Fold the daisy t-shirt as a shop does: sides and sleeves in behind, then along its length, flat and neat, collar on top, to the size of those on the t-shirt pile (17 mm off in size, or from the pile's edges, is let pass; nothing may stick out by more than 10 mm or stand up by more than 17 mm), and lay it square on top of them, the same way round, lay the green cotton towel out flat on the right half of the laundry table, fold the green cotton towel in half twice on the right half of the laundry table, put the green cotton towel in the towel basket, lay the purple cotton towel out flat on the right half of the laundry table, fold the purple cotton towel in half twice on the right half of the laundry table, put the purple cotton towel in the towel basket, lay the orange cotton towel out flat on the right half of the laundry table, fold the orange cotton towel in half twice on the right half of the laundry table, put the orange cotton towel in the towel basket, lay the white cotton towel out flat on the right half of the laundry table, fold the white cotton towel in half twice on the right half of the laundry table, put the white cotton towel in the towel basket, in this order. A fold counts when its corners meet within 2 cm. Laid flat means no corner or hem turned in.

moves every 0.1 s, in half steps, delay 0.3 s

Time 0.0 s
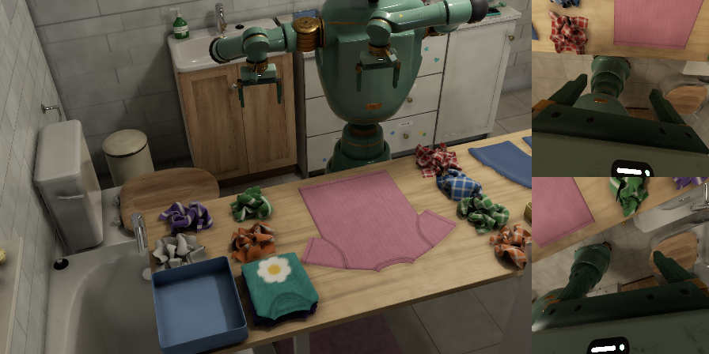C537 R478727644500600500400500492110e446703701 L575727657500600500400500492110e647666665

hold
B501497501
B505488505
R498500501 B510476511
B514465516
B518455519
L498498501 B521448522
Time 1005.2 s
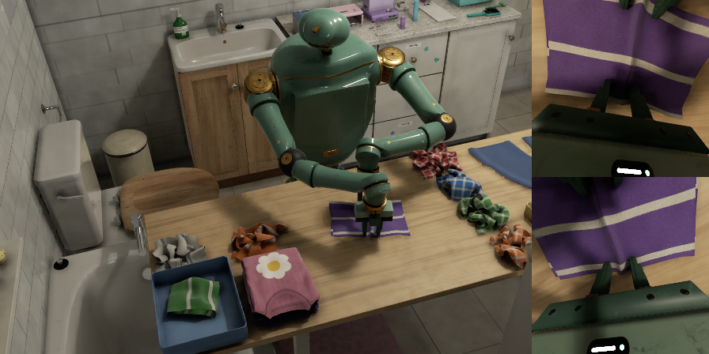C537 R560806567500599512600500496032e502758603 L561807596500599485400500503033e627755635

R499502502
R501502502500500500496 L501504502500500500496
hold
R500500500500500500496 L501504502501500502496
hold
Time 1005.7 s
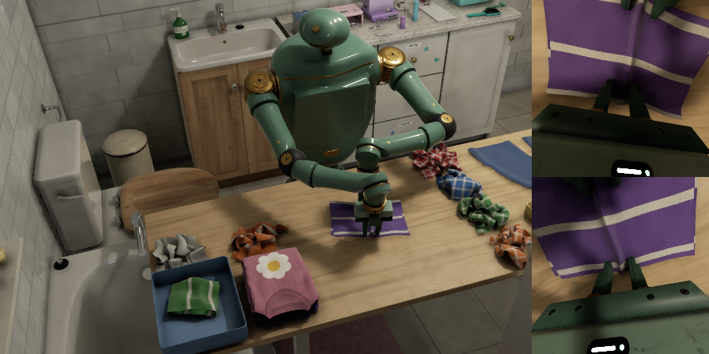C537 R560807567500599512600500496028e501758603 L561807596500599485400500503029e627755635

R500500500500500500496 L498504501502500499496
hold
L501504502500500500497
L501504502
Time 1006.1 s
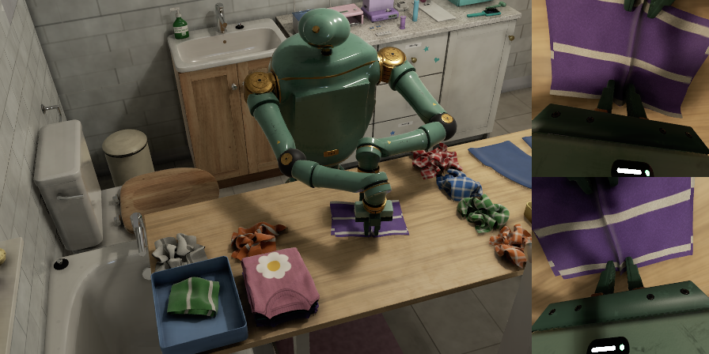C537 R560807567500599512600500496020e501758603 L561807596499599485400500503021e627755635

hold
hold
hold
hold
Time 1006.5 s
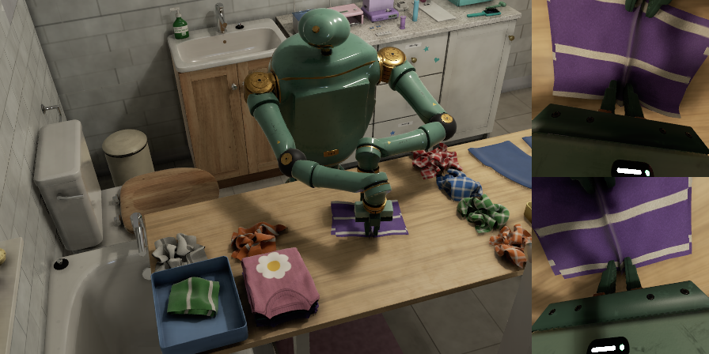C537 R561807567500599512600500496016e501758603 L561807596499599485400500503015e627755635

R498500501500500500496 L501502502500498500496
L500502500
R498500501500500500496 L500502500500500500497
R501500502500500500497
R501500502500500500497 L501502502500500500497
hold
R500500500500500500497
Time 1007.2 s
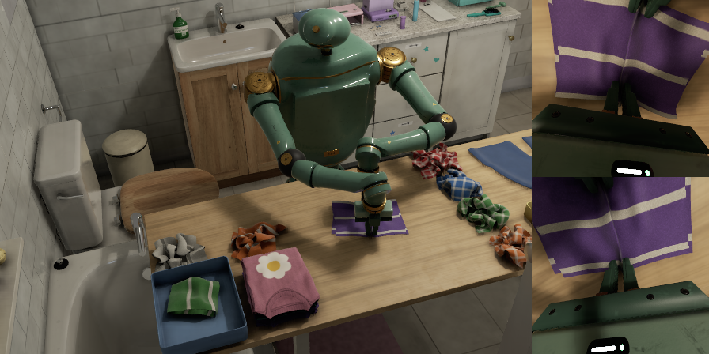C537 R560807567500599512600500496010e501758603 L561807596500599485400500503008e627754635

hold
L500502500500500500497
hold
hold
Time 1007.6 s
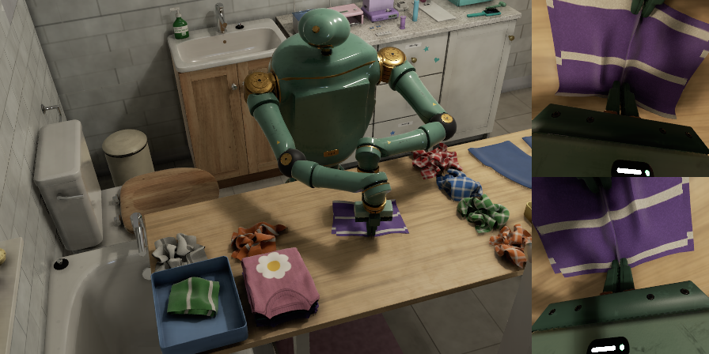C537 R560807568500599512600500496002e501758603 L561806596499599485400500503004e627754635

R500500500500500500505 L501502502500500500505
hold
hold
hold
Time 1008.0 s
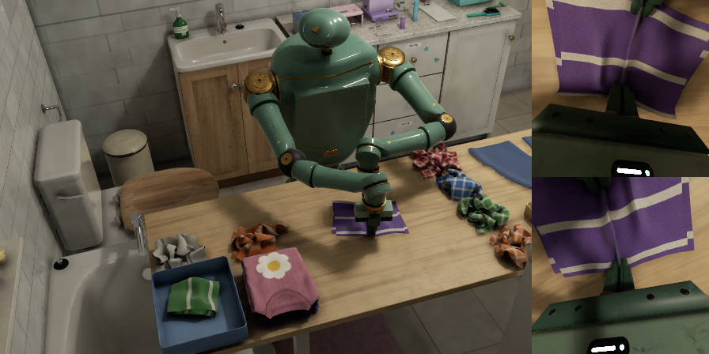C537 R560807568500599512600500496002e501758603 L561807596499599485400500503003e627754635

hold
hold
hold
R500500500500500500519 L501504502502500499518
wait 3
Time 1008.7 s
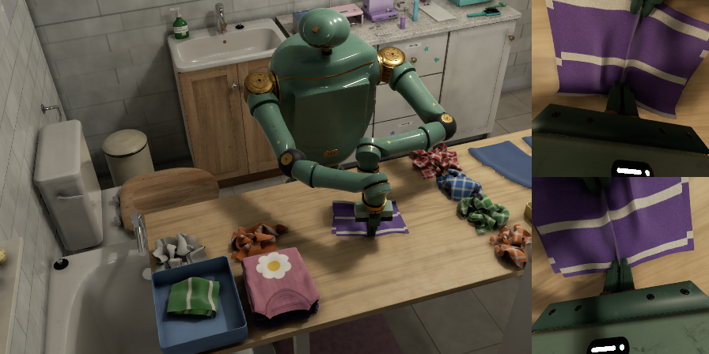C537 R560807567500599512600500496002e501758603 L561807596499599485400500503007e627755635

L501504502
hold
hold
R500500500500500500516 L501504502500500500516
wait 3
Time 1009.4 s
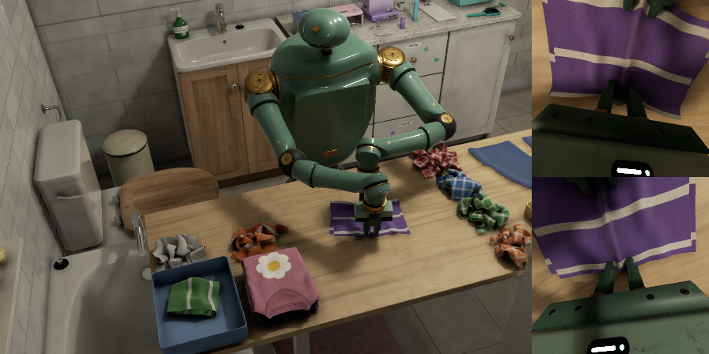C537 R560807567500599512600500496021e501758603 L561807596499599485400500503023e627755635

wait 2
R499500502500500500516 L500504500500498500516
hold
L501504502500500500500
hold
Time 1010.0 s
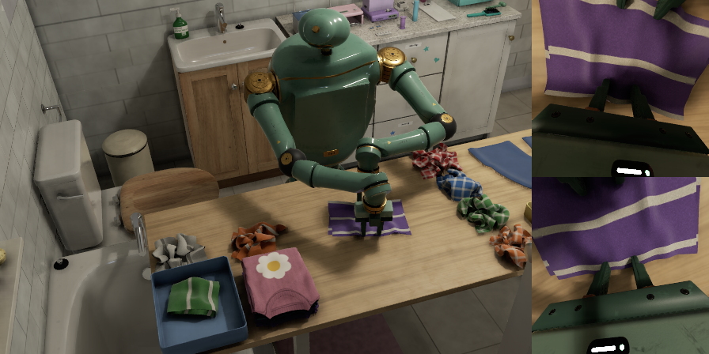C537 R560807567500599512600500496042e502758603 L561807596499599485400500503038e627755635

hold
R500500500
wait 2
R500496500 L500498500
R500490500 L501494502
R501486504502500499500 L499490502498498501500
R501484510504498501500 L497486503
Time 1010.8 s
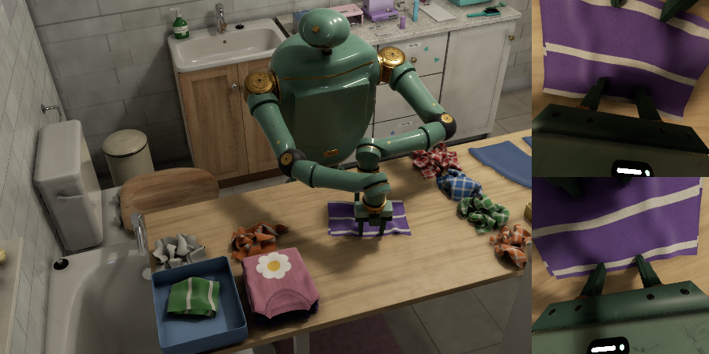C537 R560807567500599513600500496053e501758603 L561807596499599485400500503053e627755635

R499488519504498501500 L496488501496498499500
R501494525506498500500 L496494501496498499500
R500498521 L497498503
R499498513504498499500 L497498503498500501500
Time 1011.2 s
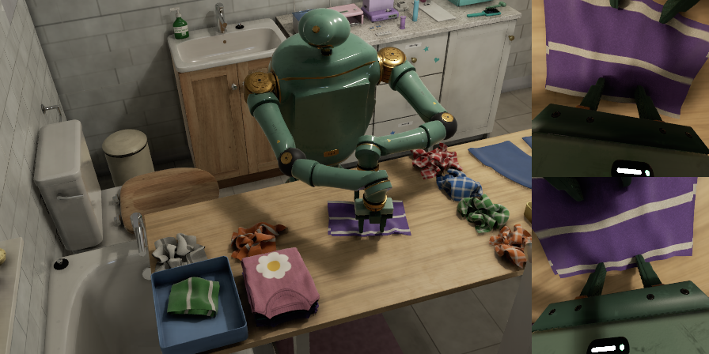C537 R561804569500599514600500497053e501757602 L561805596499599484400500502054e627753635

R500498506
hold
hold
hold
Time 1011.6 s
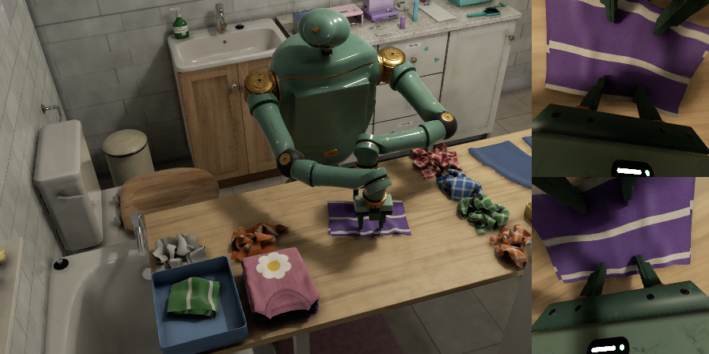C537 R561803572500598517600500498053e500758602 L560804596499598482400500501054e627753634

R498502501500500500496 L500502500500498500497
R498506501 L501504502
R498508501 L499506502
R498508501 L499508502
R498508501499500502500 L498508501
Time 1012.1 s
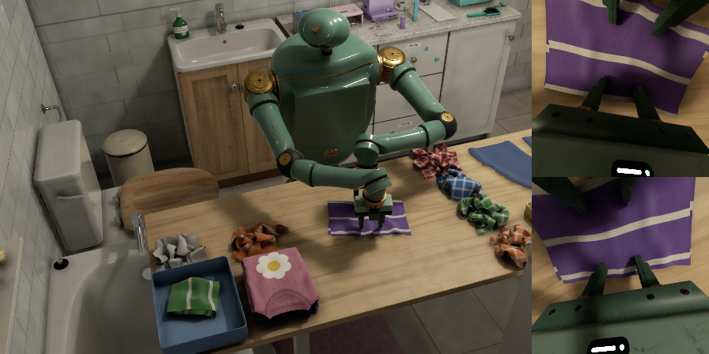C537 R560804572500598518600500499049e500758602 L560805596500598482400500500051e627753634

R500510500 L500508500
R500508500 L501506502
R501506502 L501504502
L501506502
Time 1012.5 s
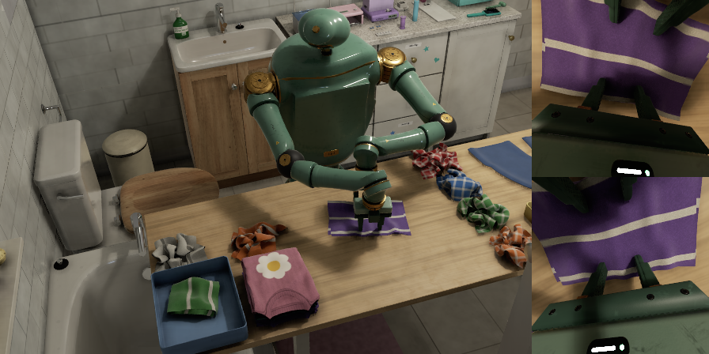C537 R560806572499599517600501498049e500759603 L560806596500598482400500500051e627754635

hold
hold
R500504500500500500496 L501506502500500500496
hold
L501506502502500499496
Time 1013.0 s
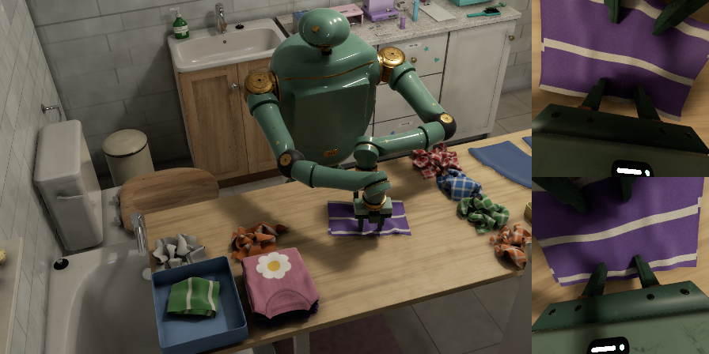C537 R560806572499599517600501499049e500759603 L560807596500598481400500500051e627755635

R499504502500500500496
L501504502500500500496
R498504501501500502496
L500506500500500500496
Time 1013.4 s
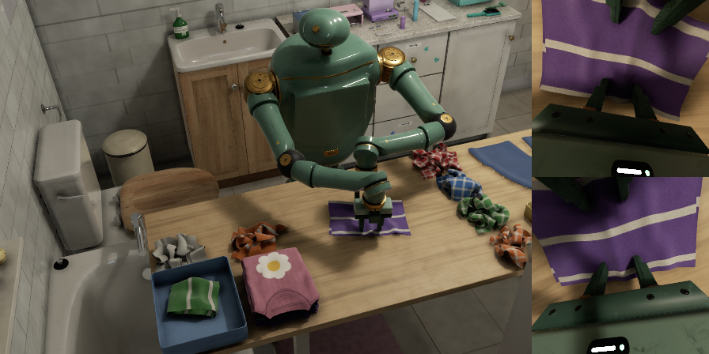C537 R560806572500599517600501499042e500759603 L560807596500598481400500500043e627755635

R500504500502500499496
L501504502502500499496
R498504501500500500496
L500506500500500500497
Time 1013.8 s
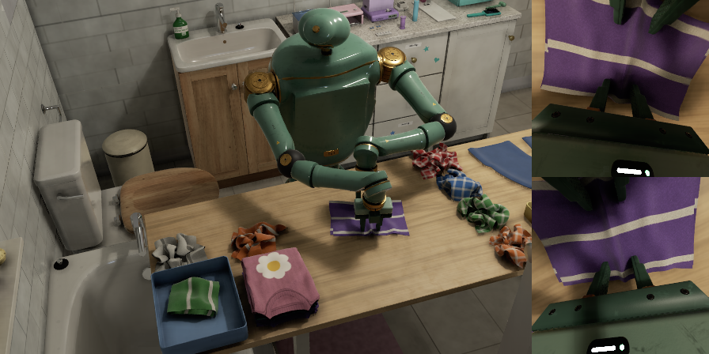C537 R560806572499599517600501499034e501759603 L560807596500598481400500500036e627755635

hold
hold
hold
hold
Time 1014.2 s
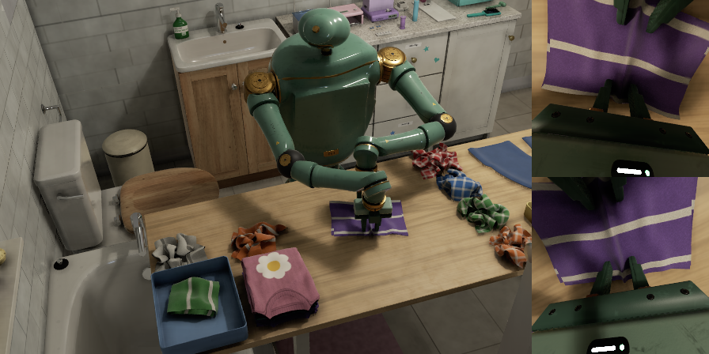C537 R560806572500599517600500499030e500759603 L560807596500598481400500500029e627755635

hold
R498504501501500502496 L500504500500500500496
hold
R499506502500500500496 L500504500500500500496
R499506502500500500496
R498506501500500500496 L501506502500500500496
R498506501501500502496
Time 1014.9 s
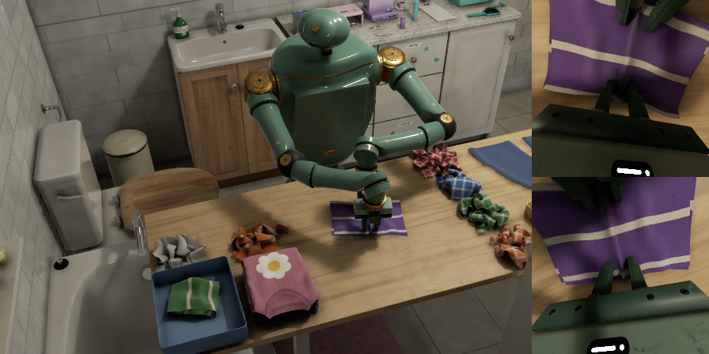C537 R560806572499599517600501499026e501759603 L560807596500598481400500500026e627755635

R498506501501500502496 L500506500500500500497
R498506501500500500497
hold
hold
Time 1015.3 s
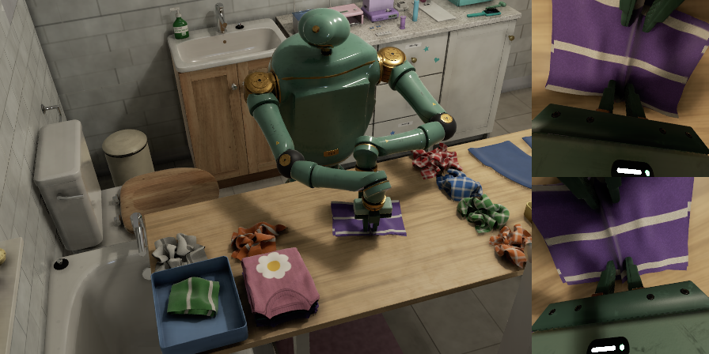C537 R560806572500599517600501499019e500759603 L560807596500598481400500500019e627755635

R498506501502502501497
hold
R500506500500500500500
hold
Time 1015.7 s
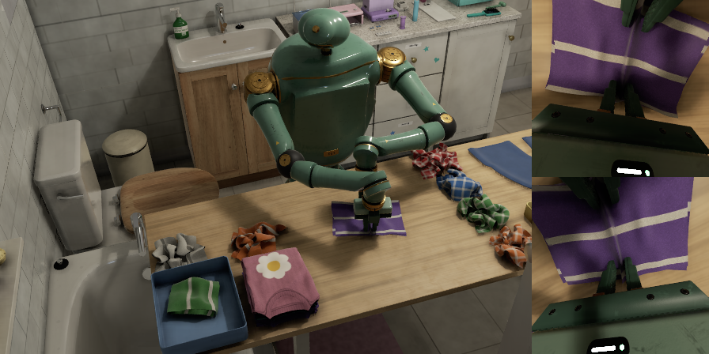C537 R560806572500599517600500499017e500759603 L560807596500598481400500500016e627755635

hold
R498506501501500502496 L501504502502500499496
R498504501
R498504501500500500497 L500504500500500500497
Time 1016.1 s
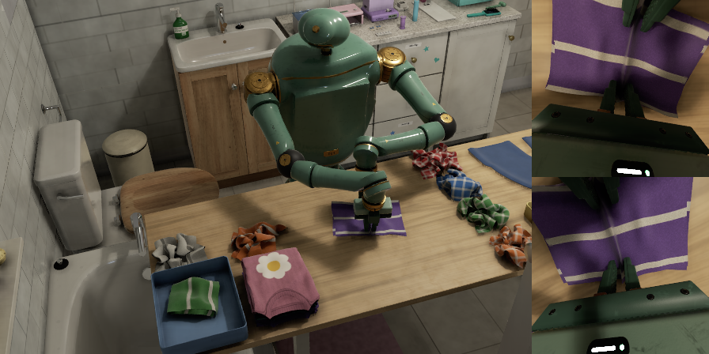C537 R560806572500599517600500499014e500759603 L560807596500598481400500500016e627755635

hold
R498504501500500500497 L500504500500500500497
hold
L501504502500500500497
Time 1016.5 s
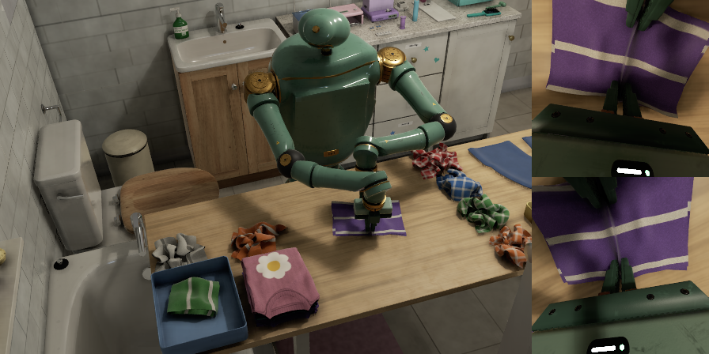C537 R560806572499599517600501499006e500759603 L560807596500598481400500500010e627754635

R500504500
hold
R500504500500500500505
hold
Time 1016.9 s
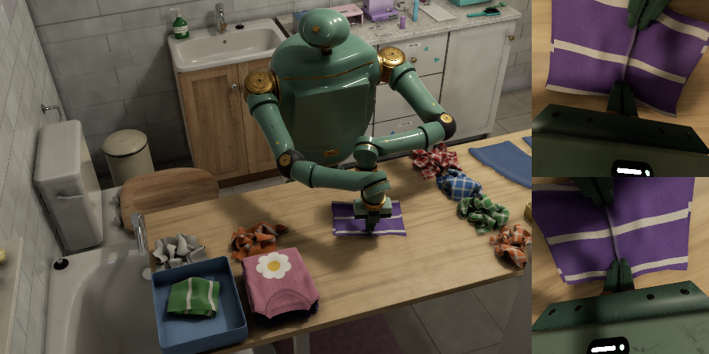C537 R560806572500599517600501499002e500759603 L560807596500598481400500500002e627755635

L500504500502500499505
hold
hold
hold
hold
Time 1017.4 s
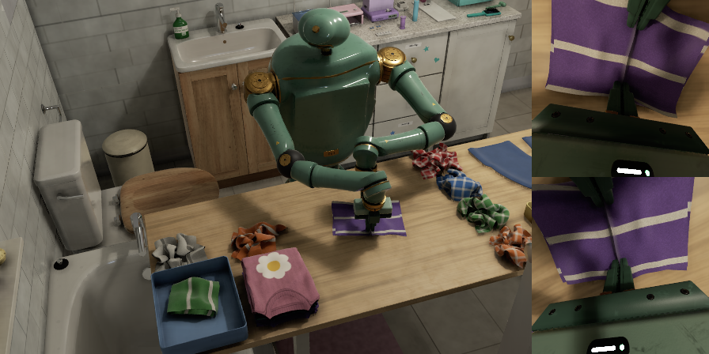C537 R560806572500599517600500499002e500759603 L560807596500598482400500500002e627754635

R498502501 L501500502
R498498501 L501496502
R500492500 L500492500
R501486502 L501486498
R501482502 L499482498
R501482502 L498482501
R501484502 L498482501
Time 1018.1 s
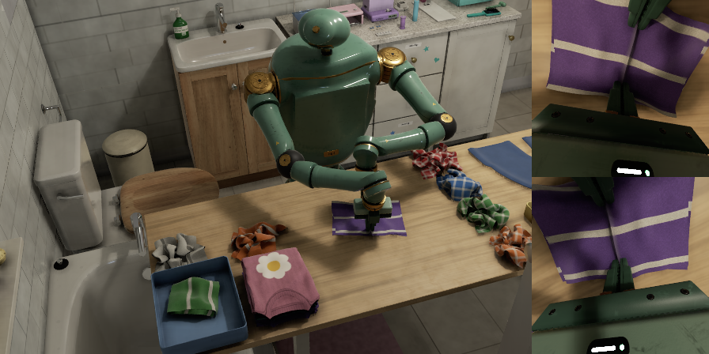C537 R560806572500599517600501499002e500759603 L560806596500598482400500500002e627754634

R501484502 L499482502
R500486500 L499486502
R500490500 L501490502
hold
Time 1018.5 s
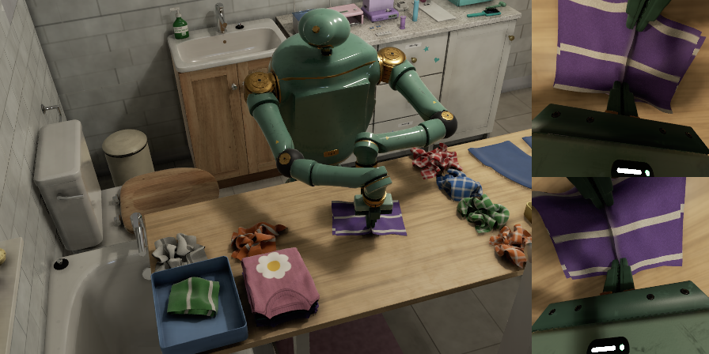C537 R560802572500599517600501499002e500757602 L560802596500598482400500500002e627751634

hold
hold
R498494501 L501494502
R498488501 L501490502e502502501
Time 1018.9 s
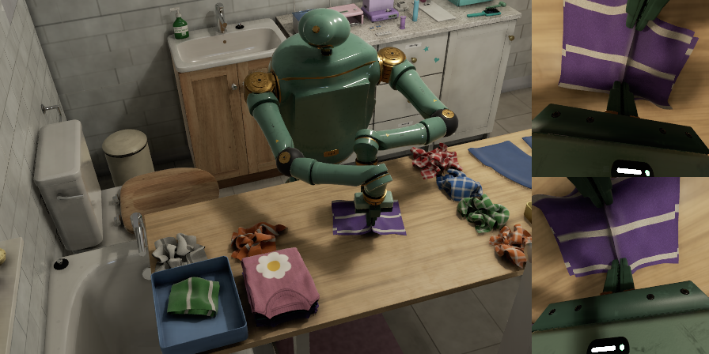C537 R560800572500599517600501499002e500756601 L560800596500598482400500500002e627749633

R499482502 L500484500
R499482504 L500482500
R499480504 L500478500
R501480502e504494499 L500480500
R500484500 L500484500
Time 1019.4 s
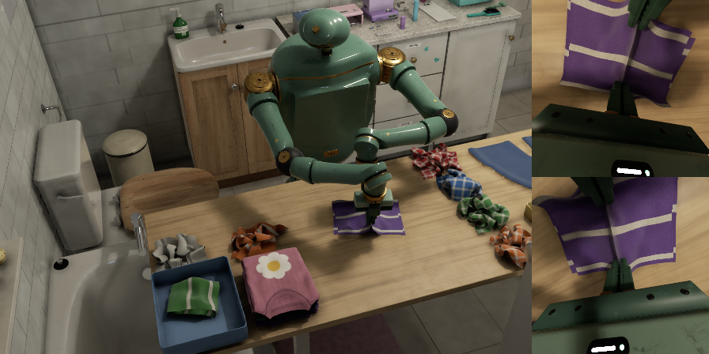C537 R560798572500599517600500499002e499755601 L560798596500598482400500500002e627749633

R501488502 L501488502
L501492502
hold
hold
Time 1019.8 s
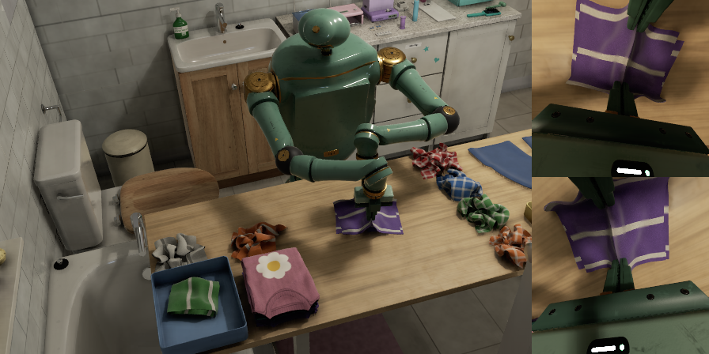C537 R560794572500599517600500499002e499754600 L560794596500598482400500500002e627746632

hold
R500498500500500500522 L499500502500500500522
hold
hold
L500498500
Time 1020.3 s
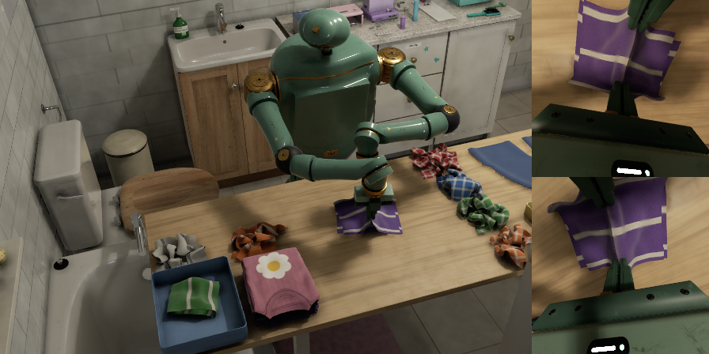C537 R560794572500599517600501499002e499753600 L561793596500598482400500500002e628745632

L500496500
R498496501 L500494500
R498492501 L499492502
R500490500 L499490502
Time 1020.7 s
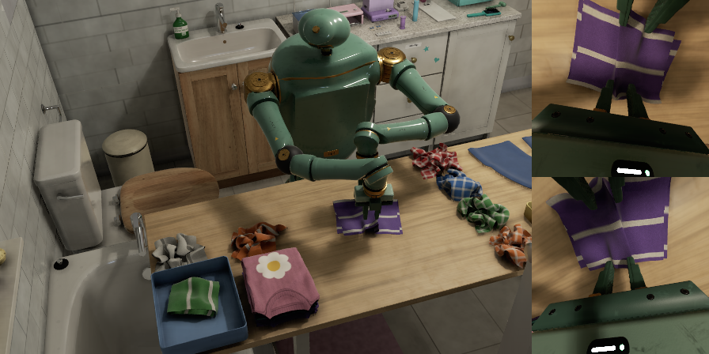C537 R560793572500599517600501499024e499753600 L560794596500598482400500500024e628745632

R501488502 L501488502
R501488502 L500488500
R500488500 L500490500
R500492500 L501494502
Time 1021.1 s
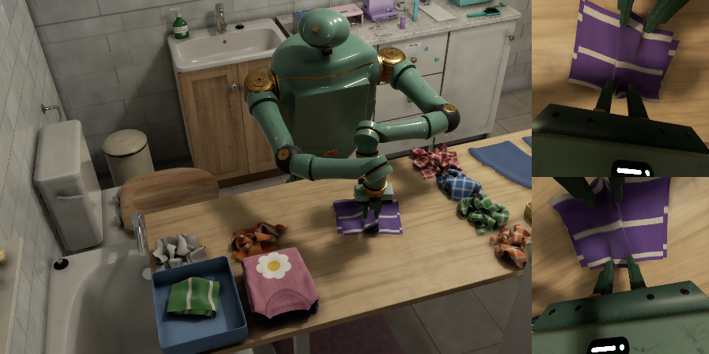C537 R560792572500599517600501499024e499752600 L560792596500598482400500500024e628744632

R500494500
L501498502
hold
hold
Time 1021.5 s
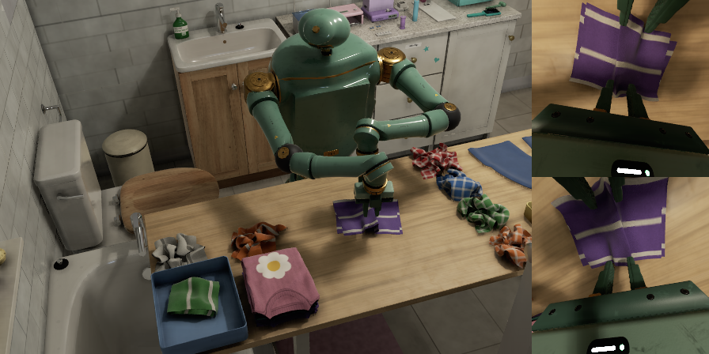C537 R560790572500599517600501499024e499751599 L561790596500598482400500500024e628743632

R487498499499500498495 L514498504501500502495
R470498498 L531498508501500504500
R455496496496502495495 L546498508504500505495
R445496497496500493500 L556496507506500507500
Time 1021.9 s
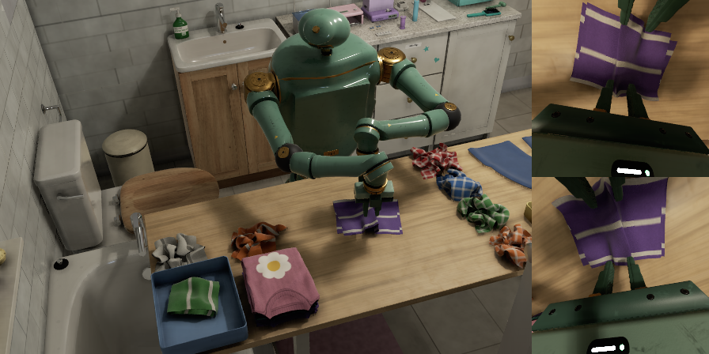C537 R560790572500599517600500499024e499750599 L561790596500598482400500500022e628743632

R439496498496500493496 L561496504507500509496
R442498502493500491500 L562498497507500509500e544516540
R453500511492500492497 L548502480509500510497
R466504520490502493500 L533506464513500509500
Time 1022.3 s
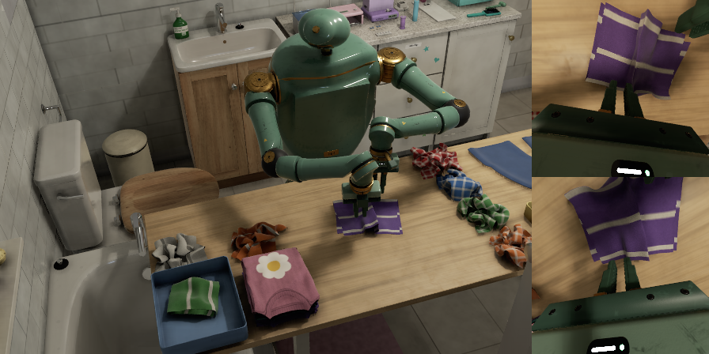C537 R550789571504599514600496499010e488753597 L571789598495599485400495500010e637743637

R478512525490502494497 L522512452512502505497
R489520526491500496500 L515516448509502502500
R492524525491500498500e483534515 L512520445508500500500
R494524524494500500500 L512522445506500500500
